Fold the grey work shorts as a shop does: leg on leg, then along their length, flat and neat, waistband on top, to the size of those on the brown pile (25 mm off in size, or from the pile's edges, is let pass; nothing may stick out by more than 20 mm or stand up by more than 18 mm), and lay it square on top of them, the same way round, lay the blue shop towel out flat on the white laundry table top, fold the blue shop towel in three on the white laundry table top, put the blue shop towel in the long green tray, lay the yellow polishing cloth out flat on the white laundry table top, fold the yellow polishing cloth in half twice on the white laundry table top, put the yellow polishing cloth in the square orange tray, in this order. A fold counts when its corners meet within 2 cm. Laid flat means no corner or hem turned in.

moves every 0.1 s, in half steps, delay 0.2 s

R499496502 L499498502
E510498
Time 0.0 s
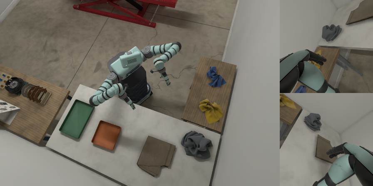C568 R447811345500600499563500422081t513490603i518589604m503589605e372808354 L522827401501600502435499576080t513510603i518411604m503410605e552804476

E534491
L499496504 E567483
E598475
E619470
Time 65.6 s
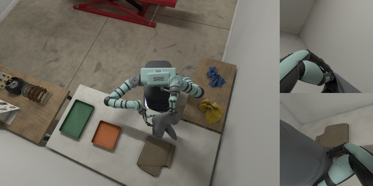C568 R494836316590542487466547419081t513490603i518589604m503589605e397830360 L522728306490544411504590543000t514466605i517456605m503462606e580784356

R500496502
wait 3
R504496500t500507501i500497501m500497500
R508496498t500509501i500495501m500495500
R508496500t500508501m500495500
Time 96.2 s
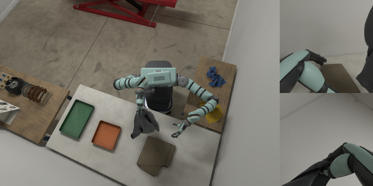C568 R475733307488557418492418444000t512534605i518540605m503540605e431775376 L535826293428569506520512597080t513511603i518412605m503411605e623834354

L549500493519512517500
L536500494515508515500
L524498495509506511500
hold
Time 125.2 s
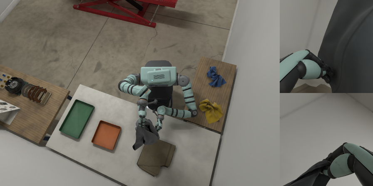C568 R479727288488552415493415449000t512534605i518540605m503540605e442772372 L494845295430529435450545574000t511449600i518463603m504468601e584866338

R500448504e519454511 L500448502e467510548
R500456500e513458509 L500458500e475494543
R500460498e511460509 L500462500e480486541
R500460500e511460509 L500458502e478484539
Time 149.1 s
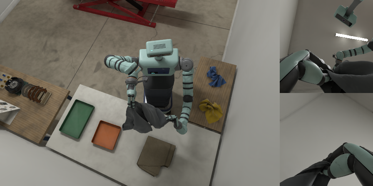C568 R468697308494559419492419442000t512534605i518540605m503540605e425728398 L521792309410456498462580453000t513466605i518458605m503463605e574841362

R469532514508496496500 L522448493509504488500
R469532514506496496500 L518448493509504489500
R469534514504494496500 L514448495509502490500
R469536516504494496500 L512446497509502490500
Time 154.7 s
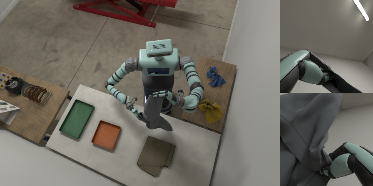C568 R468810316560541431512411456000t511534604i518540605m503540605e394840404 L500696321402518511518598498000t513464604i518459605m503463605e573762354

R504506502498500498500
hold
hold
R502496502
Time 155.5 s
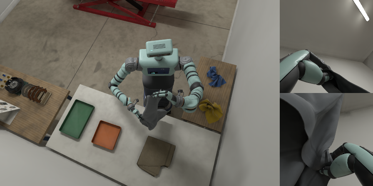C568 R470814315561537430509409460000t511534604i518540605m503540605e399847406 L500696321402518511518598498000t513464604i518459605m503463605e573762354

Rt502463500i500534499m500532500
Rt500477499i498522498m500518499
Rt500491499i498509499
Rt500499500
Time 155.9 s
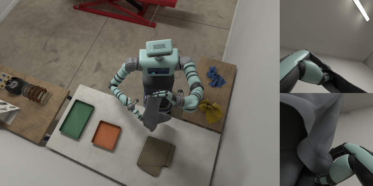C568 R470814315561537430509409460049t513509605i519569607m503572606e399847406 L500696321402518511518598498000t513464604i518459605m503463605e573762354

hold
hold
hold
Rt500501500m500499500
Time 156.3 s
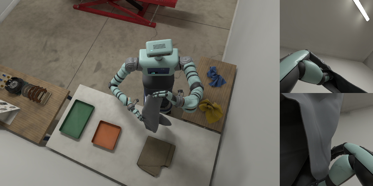C568 R470814315561537430509409460065t513500605i518578606m503577605e399847406 L500696321402518511518598498000t513464604i518459605m503463605e573762354

R504496502t500506500i500497500m500498500
R504496500t500510500i500494500m500496499
Rt500509500i500494500
Ri500496500m500496500
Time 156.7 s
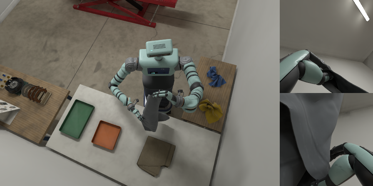C568 R470814315561537430509409460062t513502605i518577606m503576605e399847405 L500696321402518511518598498000t513464604i518459605m503463605e573762354

Ri500497500m500496501
Rm500496501
Rm500497500
R493498510496500500500i500498500m500497500
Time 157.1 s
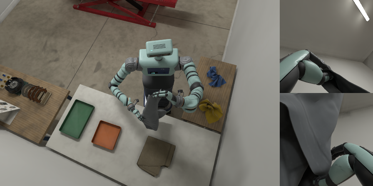C568 R470814315561537430509409460048t513511605i517571606m503572605e399847405 L500696321402518511518598498000t513464604i518459605m503463605e573762354

R477498519492498496500
R458500528487496491500
R444500537479496489500m500499500
R444502539475498486500e480500559
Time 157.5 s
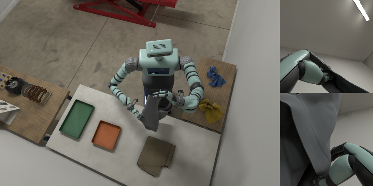C568 R468814317562535430509408462045t513511605i517569606m503568605e398847408 L500696321402518511518598499000t513464604i518459605m503463605e573762354

R454504537475496484500
R466504532475496484500t500494500i500505500m500506500
R482506527477496485500t500490500i500509500m500511500
R496508526477496485500
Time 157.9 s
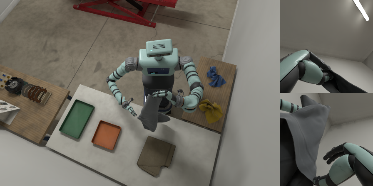C568 R456815324567516427500402479044t513511605i517568606m503567605e393846421 L500696321402518511518598498000t513464604i518459605m503463605e573762354

R502510526475496486500e529534510
R504510528475496486500
R506512530475496484500
R508514531477496485500
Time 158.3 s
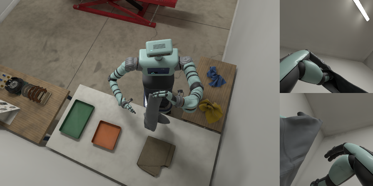C568 R454817330569495428490401497063t513502605i517577606m503577605e397851426 L500696321402518511518598499000t513464604i518459605m503463605e573762354

R510514533477496487500
R510512529479496489500
R511508523485498491500
R507504514490498493500
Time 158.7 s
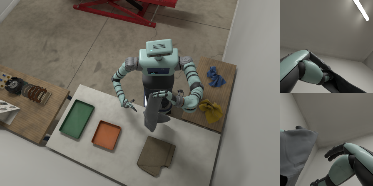C568 R455820336569474433479403515064t513501605i517577606m503578605e404858428 L500696321402518511518598498000t513464604i518459605m503463605e573762354

R504500506
hold
hold
hold
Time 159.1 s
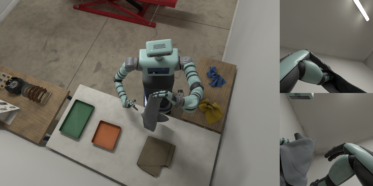C568 R457822339569466436474406523064t513501605i517577606m503578605e407861428 L500696321402518511518598498000t513464604i518459605m503463605e573762354

E499505
E494524
E486551
E480571
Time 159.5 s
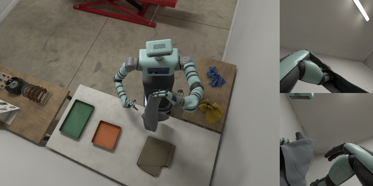C568 R456821339569466436474406522064t513501605i517577606m503578605e407861428 L500696321402518511518598498000t513464604i518459605m503463605e573762354

R502496504 E480571
E486550
hold
hold
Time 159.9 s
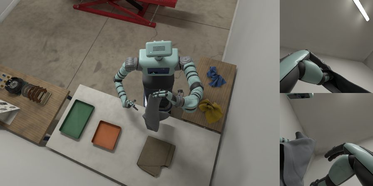C568 R457821339569466436474406522064t513501605i517577606m503578605e407861428 L500696321402518511518598498000t513464604i518459605m503463605e573762354

hold
hold
hold
hold
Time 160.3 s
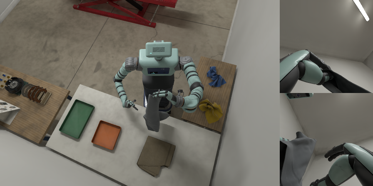C568 R457821339569466436474406522064t513501605i517577606m503578605e407861428 L500696321402518511518598498000t513464604i518459605m503463605e573762354

hold
hold
hold
hold
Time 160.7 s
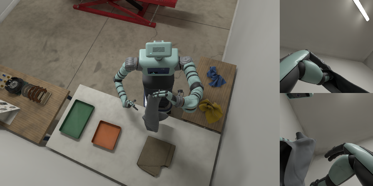C568 R457821339569466436474406522064t513501605i517577606m503578605e407861428 L500696321402518511518598498000t513464604i518459605m503463605e573762354

hold
hold
hold
hold
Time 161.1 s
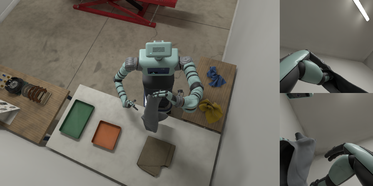C568 R457821339569466436474406522064t513501605i517577606m503578605e407861428 L500696321402518511518598498000t513464604i518459605m503463605e573762354

hold
hold
hold
hold
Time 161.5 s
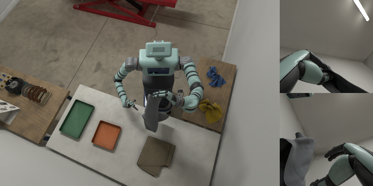C568 R457821339569466436474406522064t513501605i517577606m503578605e407861428 L500696321402518511518598498000t513464604i518459605m503463605e573762354

hold
hold
hold
hold
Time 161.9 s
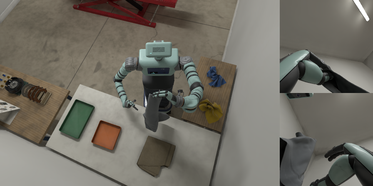C568 R457821339569466436474406522064t513501605i517577606m503578605e407861428 L500696321402518511518598498000t513464604i518459605m503463605e573762354

hold
hold
hold
hold
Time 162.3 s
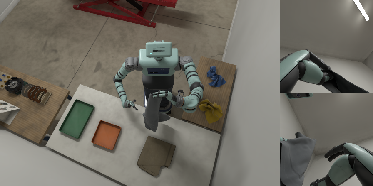C568 R457821339569466436474406522064t513501605i517577606m503578605e407861428 L500696321402518511518598498000t513464604i518459605m503463605e573762354

hold
hold
hold
hold
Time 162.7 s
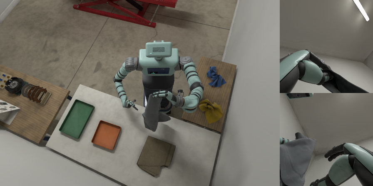C568 R457821339569466436474406522064t513501605i517577606m503578605e407861428 L500696321402518511518598498000t513464604i518459605m503463605e573762354

hold
hold
hold
hold
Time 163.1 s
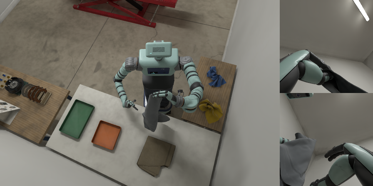C568 R457821339569466436474406522064t513501605i517577606m503578605e407861428 L500696321402518511518598498000t513464604i518459605m503463605e573762354

hold
hold
hold
hold
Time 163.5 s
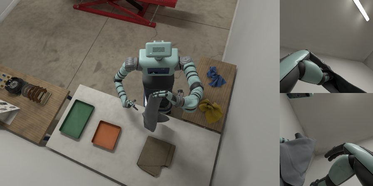C568 R457821339569466436474406522064t513501605i517577606m503578605e407861428 L500696321402518511518598498000t513464604i518459605m503463605e573762354

hold
hold
hold
hold
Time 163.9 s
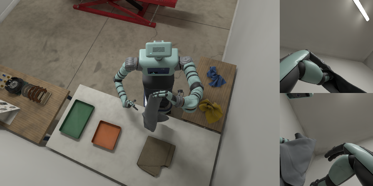C568 R457821339569466436474406522064t513501605i517577606m503578605e407861428 L500696321402518511518598498000t513464604i518459605m503463605e573762354

hold
hold
hold
hold
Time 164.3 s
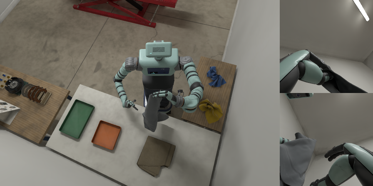C568 R457821339569466436474406522064t513501605i517577606m503578605e407861428 L500696321402518511518598498000t513464604i518459605m503463605e573762354

hold
hold
hold
hold
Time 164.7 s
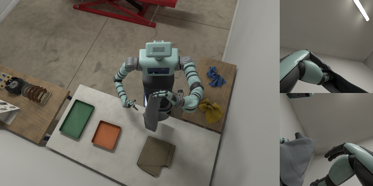C568 R457821339569466436474406522064t513501605i517577606m503578605e407861428 L500696321402518511518598498000t513464604i518459605m503463605e573762354

hold
hold
hold
hold
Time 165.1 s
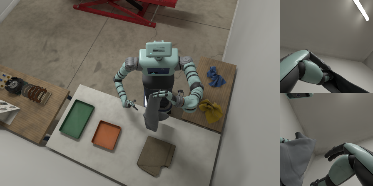C568 R457821339569466436474406522064t513501605i517577606m503578605e407861428 L500696321402518511518598498000t513464604i518459605m503463605e573762354

hold
hold
hold
hold
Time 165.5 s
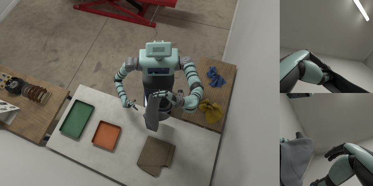C568 R457821339569466436474406522064t513501605i517577606m503578605e407861428 L500696321402518511518598498000t513464604i518459605m503463605e573762354

hold
hold
hold
hold
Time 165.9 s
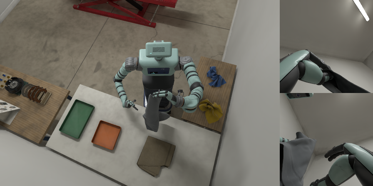C568 R457821339569466436474406522064t513501605i517577606m503578605e407861428 L500696321402518511518598498000t513464604i518459605m503463605e573762354

hold
hold
hold
hold
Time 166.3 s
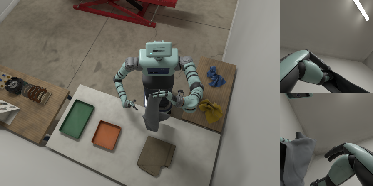C568 R457821339569466436474406522064t513501605i517577606m503578605e407861428 L500696321402518511518598498000t513464604i518459605m503463605e573762354

hold
hold
hold
hold
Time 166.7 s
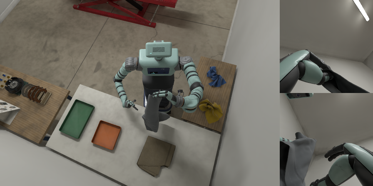C568 R457821339569466436474406522064t513501605i517577606m503578605e407861428 L500696321402518511518598498000t513464604i518459605m503463605e573762354

hold
hold
hold
hold
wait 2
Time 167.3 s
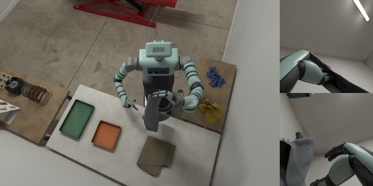C568 R457821339569466436474406522064t513501605i517577606m503578605e407861428 L500696321402518511518598498000t513464604i518459605m503463605e573762354

hold
hold
hold
hold
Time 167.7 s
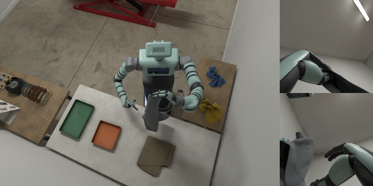C568 R457821339569466436474406522064t513501605i517577606m503578605e407861428 L500696321402518511518598498000t513464604i518459605m503463605e573762354

hold
hold
hold
hold
